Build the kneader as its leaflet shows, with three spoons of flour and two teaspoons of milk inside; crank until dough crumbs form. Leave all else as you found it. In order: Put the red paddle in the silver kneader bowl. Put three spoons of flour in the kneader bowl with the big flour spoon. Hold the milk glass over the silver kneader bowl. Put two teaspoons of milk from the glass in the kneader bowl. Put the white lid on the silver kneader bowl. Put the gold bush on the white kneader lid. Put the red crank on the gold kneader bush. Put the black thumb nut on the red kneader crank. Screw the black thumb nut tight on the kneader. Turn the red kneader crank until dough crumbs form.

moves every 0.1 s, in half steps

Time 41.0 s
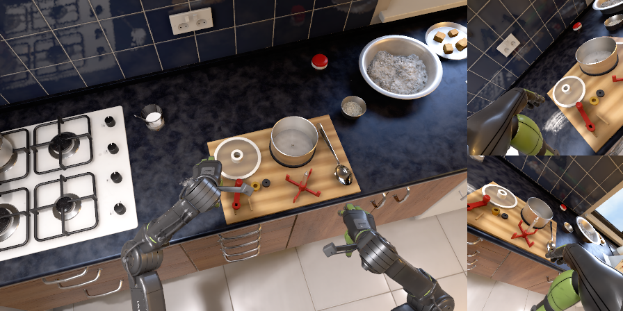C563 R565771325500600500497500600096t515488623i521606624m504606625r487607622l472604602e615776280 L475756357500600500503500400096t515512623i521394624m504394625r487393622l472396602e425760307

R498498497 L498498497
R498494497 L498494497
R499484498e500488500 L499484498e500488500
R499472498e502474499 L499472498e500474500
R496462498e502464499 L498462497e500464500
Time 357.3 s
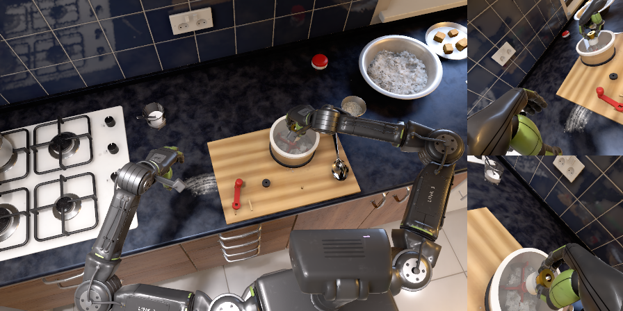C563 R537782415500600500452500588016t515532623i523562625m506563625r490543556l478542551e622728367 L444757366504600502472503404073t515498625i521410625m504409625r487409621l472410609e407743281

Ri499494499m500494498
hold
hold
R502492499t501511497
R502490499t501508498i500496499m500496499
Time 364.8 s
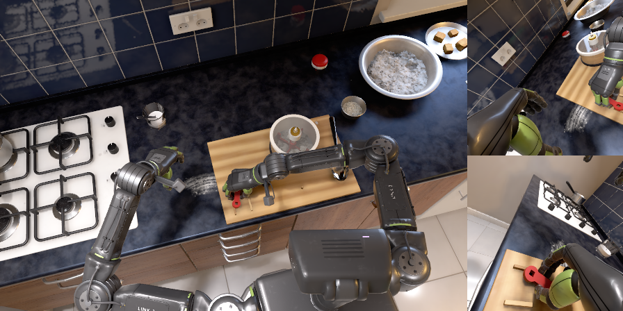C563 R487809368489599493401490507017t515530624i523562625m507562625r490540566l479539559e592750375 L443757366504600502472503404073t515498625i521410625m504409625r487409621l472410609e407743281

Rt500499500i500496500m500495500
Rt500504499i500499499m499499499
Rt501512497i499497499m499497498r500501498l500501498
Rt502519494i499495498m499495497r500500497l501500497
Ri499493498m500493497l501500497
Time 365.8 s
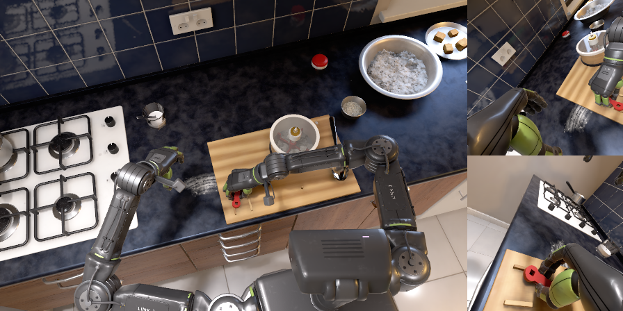C563 R487809368489599493401490507013t516532624i524561625m506560625r490540560l479539554e592750375 L443757366504600502472503404073t515498625i521410625m504409625r487409621l472410609e407743281

R502474499r500501497l500501498
R503458498e498470501
R503446498
R503424498r500501499l500501499
R503402498
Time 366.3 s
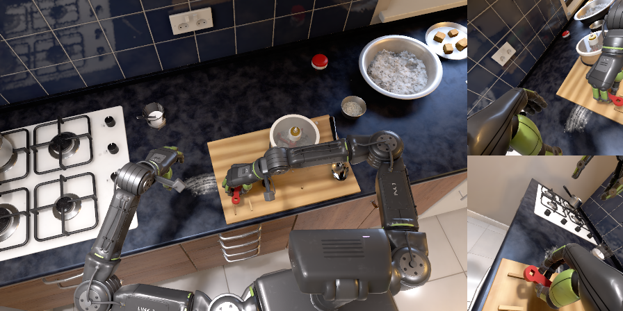C563 R487796368489599493401489507013t516532624i524561625m506560625r490541557l478540552e592743375 L443757366504600502472503404073t515498625i521410625m504409625r487409621l472410609e407743281

R504392499
R507394503r500501499l500501500e503446493
R518412514500504497500
R533432528502508496500
R548456547501514494500
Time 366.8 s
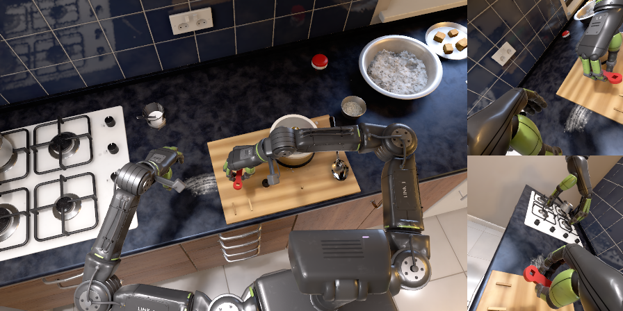C563 R491772371490599494401491510013t516532624i524561625m506560625r490542556l478542551e596730373 L443757366504600502472503404073t515498625i521410625m504409625r487409621l472410609e407743281

R561480562501518494500
R567494570503520493500
R570502573501520492500e544494493
R572504574501522492500
R574502575503522490500
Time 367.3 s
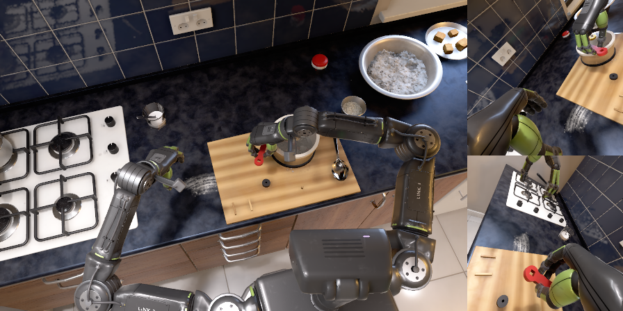C563 R509770390496600496404497528013t516532624i524561625m506560625r490542556l478542551e609729371 L444757366504600502472503404073t515498625i521410625m504409625r487409621l472410609e407743281

R575500577503520490500
R574498575503520493500
R574500575503522493500e526494491
R572500574503522490500
R570500573503520490500
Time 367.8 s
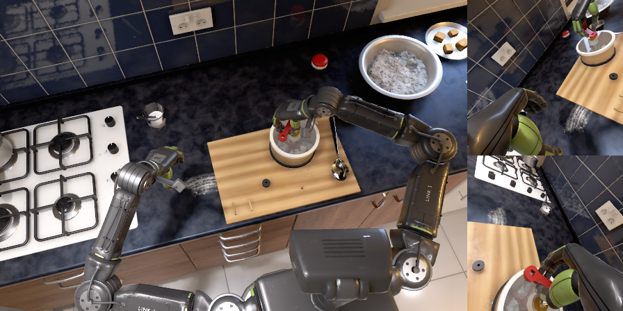C563 R530771411503600498412504547013t516532624i524561625m506560625r490542556l478542551e618729369 L444757366504600502472503404073t515498625i521410625m504409625r487409621l472410609e407743281

R568500574501520492500
R549498551501514494500
R521498519503506498500
hold
hold
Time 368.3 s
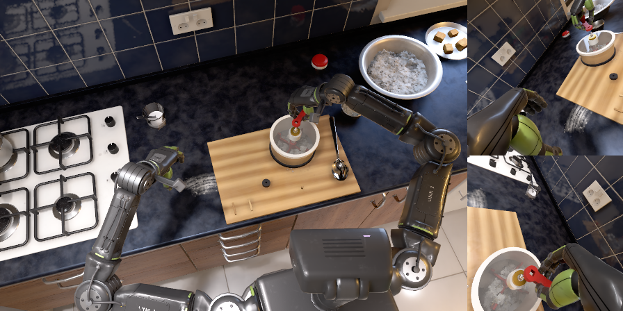C563 R540771422507600499417507556013t516532624i524561625m506560625r490542556l478542551e620729368 L444757366504600502472503404073t515498625i521410625m504409625r487409621l472410609e407743281

hold
hold
hold
hold
R500498497
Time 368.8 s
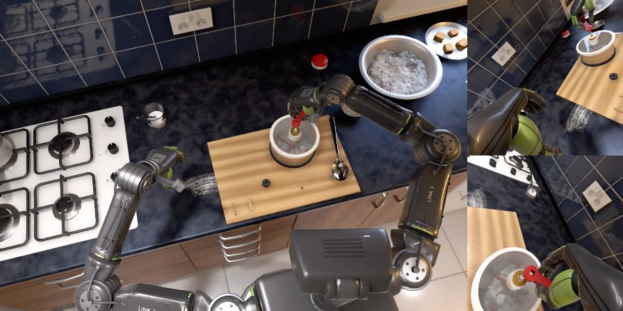C563 R540771422507600499417507556013t516532624i524561625m506560625r490542556l478542551e620729368 L444757366504600502472503404073t515498625i521410625m504409625r487409621l472410609e407743281

hold
hold
R503504498502500503500
R505508497505500507500
R508510494506498508500
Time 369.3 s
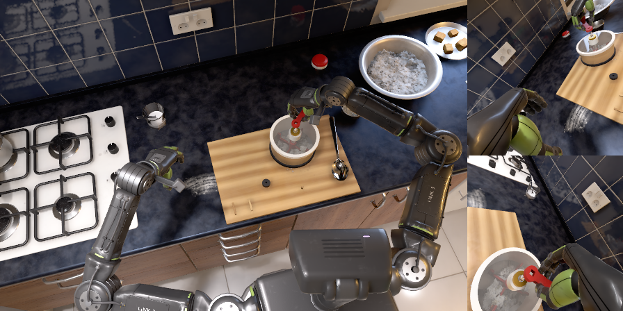C563 R540772422505600501417504556013t516532624i524561625m506560625r490542556l478542551e622730368 L443757366504600502472503404073t515498625i521410625m504409625r487409621l472410609e407743281

R507510495506498508500
R506512498
R503514498
R502518499
R502516499t500514496m499491496r499501500
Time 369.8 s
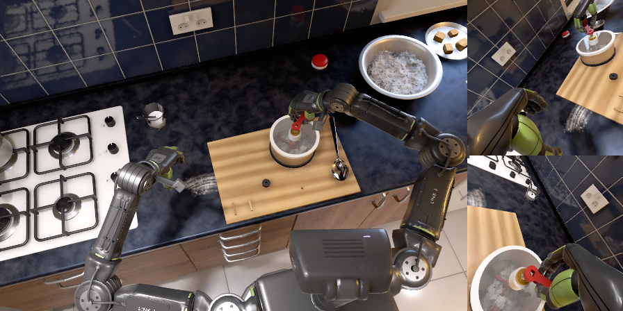C563 R541776421502600503417500555013t516532624i524561625m506560625r490542556l478542551e624733367 L444757366504600502472503404073t515498625i521410625m504409625r487409621l472410609e407743281

R504508499
hold
R502498499
hold
hold
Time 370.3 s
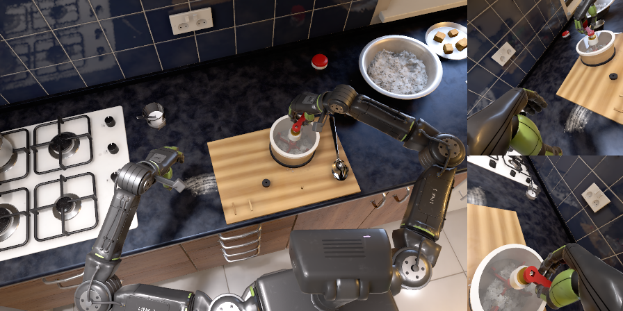C563 R541778422502600503417500555013t515532624i524560625m506560625r489543556l478542551e625734367 L444757366504600502472503404073t515498625i521410625m504409625r487409621l472410609e407743281

hold
hold
hold
hold
hold
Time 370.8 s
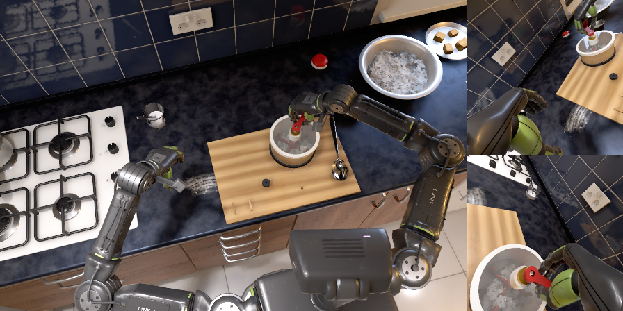C563 R541778422502600503417500555013t515532624i524560625m506560625r489543556l478542551e625734367 L444757366504600502472503404073t515498625i521410625m504409625r487409621l472410609e407743281

hold
hold
hold
hold
hold
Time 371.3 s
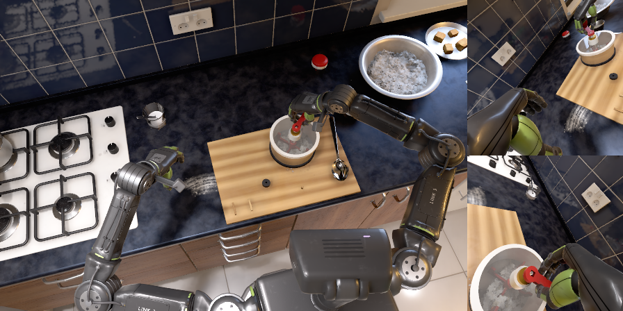C563 R541778422502600503417500555013t515532624i524560625m506560625r489543556l478542551e625734367 L444757366504600502472503404073t515498625i521410625m504409625r487409621l472410609e407743281

R500498497
R499500496
hold
hold
hold
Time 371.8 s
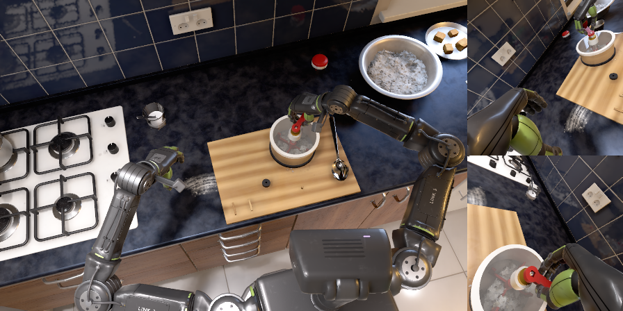C563 R540778421502600503417500555013t515532624i524560625m506560625r489543556l478542551e624734367 L444757366504600502472503404073t515498625i521410625m504409625r487409621l472410609e407743281

hold
hold
hold
hold
Rt502516495m500492496
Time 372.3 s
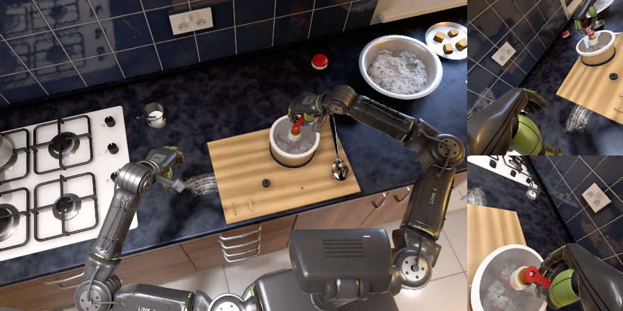C563 R540778421502600503417500555013t515532624i524560625m506560625r489543556l478542551e624734367 L444757366504600502472503404073t515498625i521410625m504409625r487409621l472410609e407743281

hold
hold
hold
hold
R502502499
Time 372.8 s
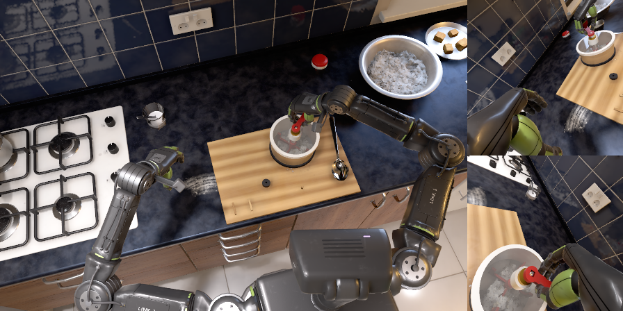C563 R540778421502600503417500555013t515532624i524560625m506559625r489543556l478542551e624734367 L444757366504600502472503404073t515498625i521410625m504409625r487409621l472410609e407743281

R502506499
R502508499
R503508498e500498500
R503508498
R500506497
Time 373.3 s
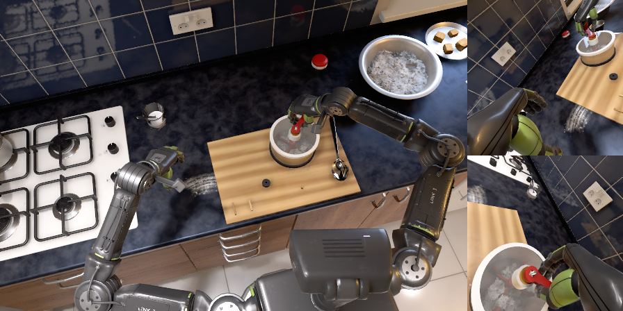C563 R541780421502600503417500555013t515532624i524560625m506559625r489543556l478542551e625734367 L444757366504600502472503404073t515498625i521410625m504409625r487409621l472410609e407743281

hold
hold
R502502499
hold
hold
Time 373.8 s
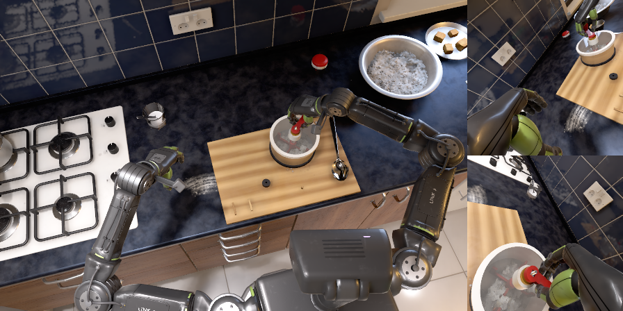C563 R540781421502600503417500555013t515531624i524559625m506559625r489543556l478542551e625735367 L444757366504600502472503404073t515498625i521410625m504409625r487409621l472410609e407743281

hold
hold
hold
hold
R503502498503500498500
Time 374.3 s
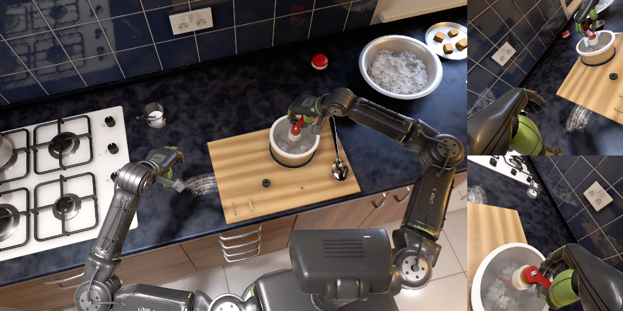C563 R540781421502600503417500555013t515531624i524559625m506559625r489543556l478542551e625735367 L444757366504600502472503404073t515498625i521410625m504409625r487409621l472410609e407743281

R503500498507500493500
R502500496509500491500
R500500497507500493500
R502500499507500493500
R503500498507500493500
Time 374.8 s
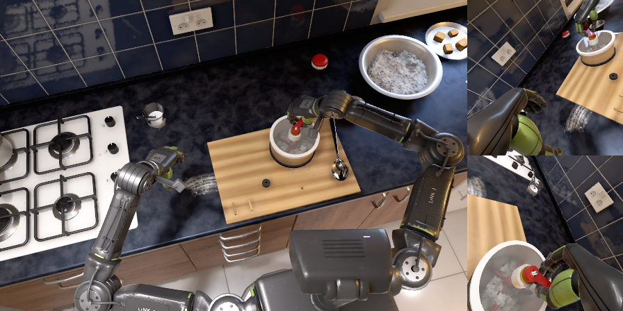C563 R540780421508599509417501555013t515531624i524559625m506559625r489543556l478542551e624733367 L444757366504600502472503404073t515498625i521410625m504409625r487409621l472410609e407743281

R503502498505500494500
hold
hold
hold
hold
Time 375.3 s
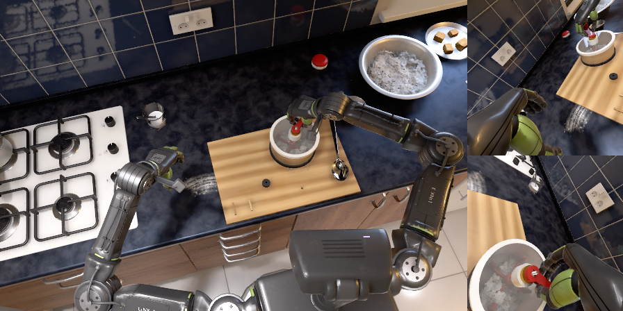C563 R540781421510599511417502555013t515531624i524559625m506559625r489543556l478542551e623732367 L444757366504600502472503404073t515498625i521410625m504409625r487409621l472410609e407743281

hold
hold
hold
hold
hold
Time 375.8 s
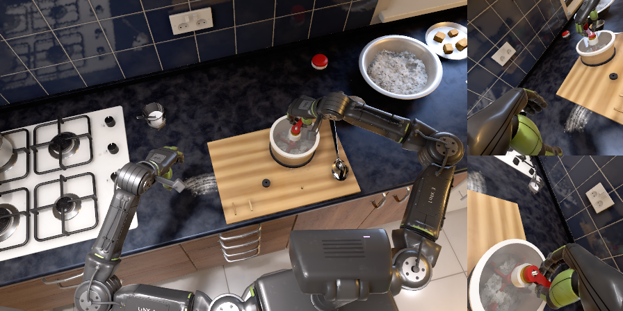C563 R540781421510599511417502555013t515531624i524559625m506559625r489543556l478542551e623732367 L444757366504600502472503404073t515498625i521410625m504409625r487409621l472410609e407743281

hold
hold
hold
R504500499t501508498i499496499m500496498
R506498498t501500500i500499500m500499500
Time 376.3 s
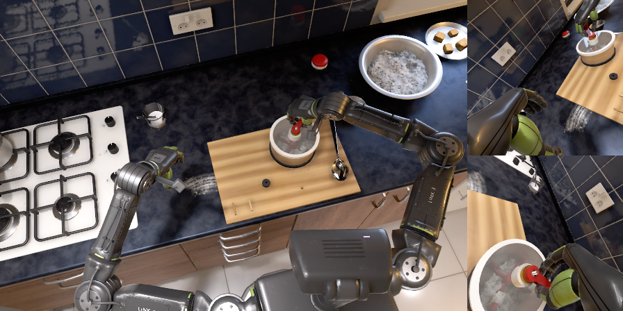C563 R541780421511599511417502555013t515531624i524560625m506560625r489543556l478542551e623732367 L444757366504600502472503404073t515498625i521410625m504409625r487409621l472410609e407743281

Rt500498500i500502500m500502500
R503496498t499496500i500504500m500504500
R503478498t499490500i500511500m500512500r500499502l500500501
R502458499t499489500i500514500m500514500r500500504l501498505
R502450499t500492500i500510500m500510500r500499504l500499503
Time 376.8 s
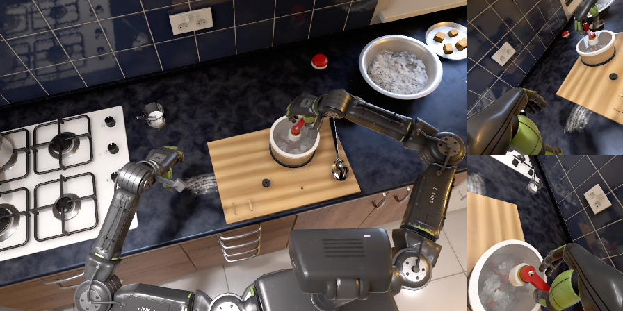C563 R541776421511599511417503556034t515522624i524571625m506571625r490542558l478541553e623731367 L444757366504600502472503404073t515498625i521410625m504409625r487409621l472410609e407743281

R502450499t500497500l501498505
R503450498r501497504l501499504e495476496
R503454498l501499503e497478495
R503472498r500499504l500500502e496488498
Rl500500501
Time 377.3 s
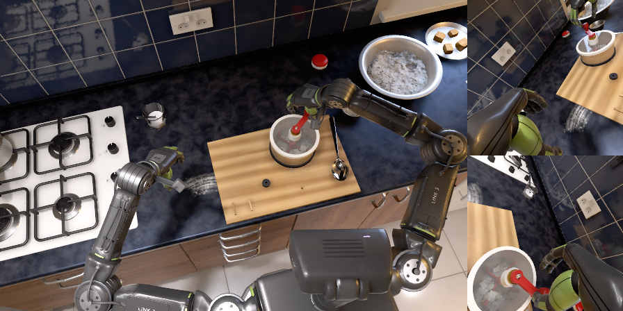C563 R541765421511599512417502555042t515518624i524575625m507575625r490540564l479539559e622726366 L444757366504600502472503404073t515498625i521410625m504409625r487409621l472410609e407743281

hold
R502498499
Rr500500501
hold
hold
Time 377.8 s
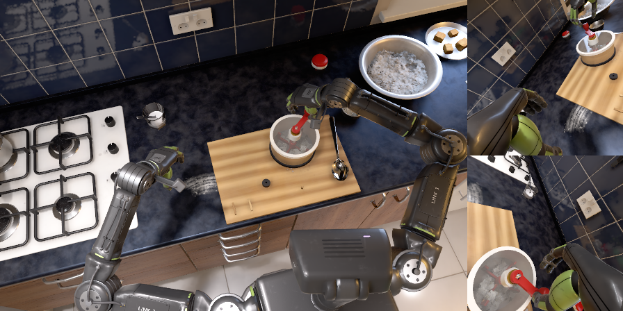C563 R541765421511599511417503555042t515518624i524575625m507575625r490540566l478539559e622725366 L444757366504600502472503404073t515498625i521410625m504409625r487409621l472410609e407743281

R478502462497488502500t500499500i500501500m500501500
R454504425492474506500
R444504412491468504500
R444504415491468504500t500499500i500501500m500501500e481504508
R443504418489468505500t500499500e477502509
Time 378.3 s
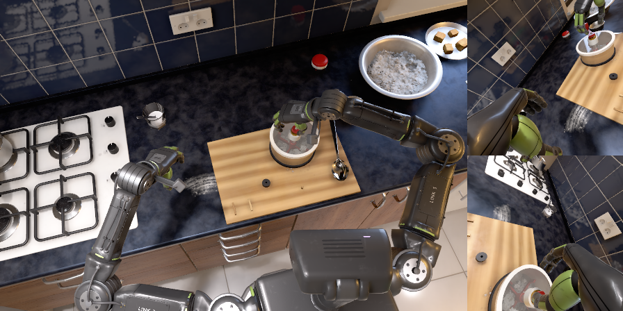C563 R529766404506600507407503536044t515518624i524576625m507576625r490540566l478539559e620727367 L444757366504600502472503404073t515498625i521410625m504409625r487409621l472410609e407743281

R446504418490470507500t500498500i500501500m500501500
R450512423492472506500t500499500
R457522433492476503500
R468538449495484503500
R480554462497490502500
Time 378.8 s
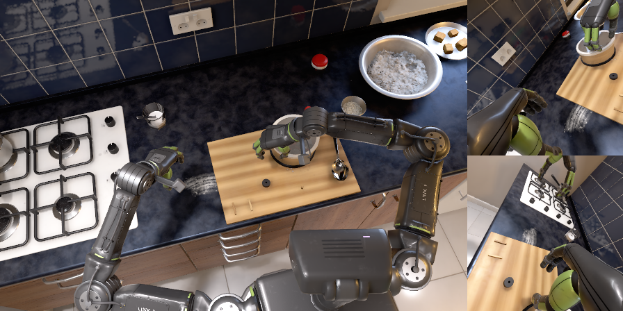C563 R515772385501600501401500513046t515516624i524577625m507577625r490540566l478539559e613730370 L443757366504600502472503404073t515498625i521410625m504409625r487409621l472410609e407743281

R489566474e490526507
R492574481e492524506
R493576483e495532506
R496570483e492532506
R499544488e500520503
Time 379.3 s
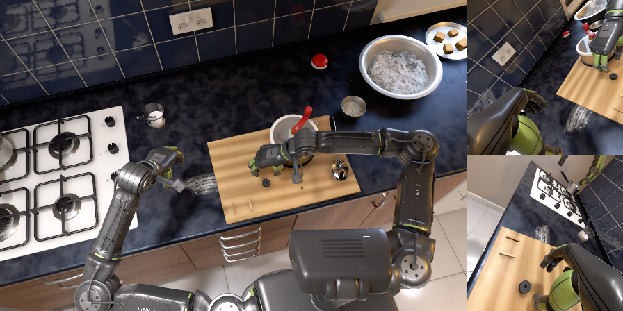C563 R512792380500600500401500511046t515516624i524577625m507577625r490540566l478539559e611738372 L444757366504600502472503404073t515498625i521410625m504409625r487409621l472410609e407743281

Re498508501
hold
hold
hold
hold
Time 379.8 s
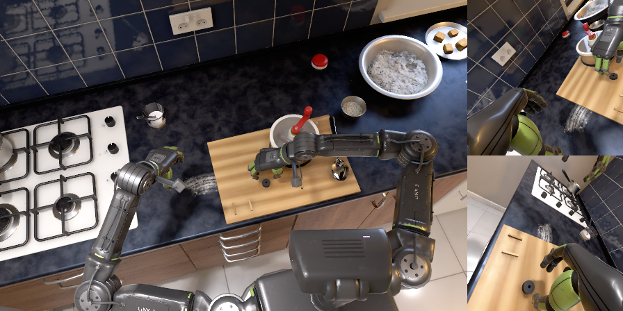C563 R512794379500600500401500511046t515516624i524577625m507577625r490540566l478539559e611739372 L444757366504600502472503404073t515498625i521410625m504409625r487409621l472410609e407743281

R504520499
R507542500
R507546500498500501500
R506538501
R504530499
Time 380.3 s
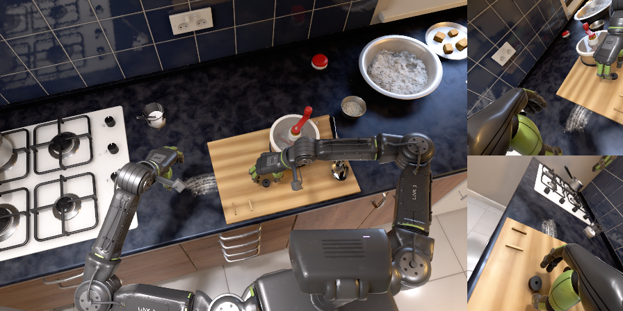C563 R513803380500600499401500511046t515516624i524577625m507577625r490540566l478539559e612744372 L444757366504600502472503404073t515498625i521410625m504409625r487409621l472410609e407743281

R502526499
R500524497e494508502
R500522497e496508501
R502512499e496506501
hold
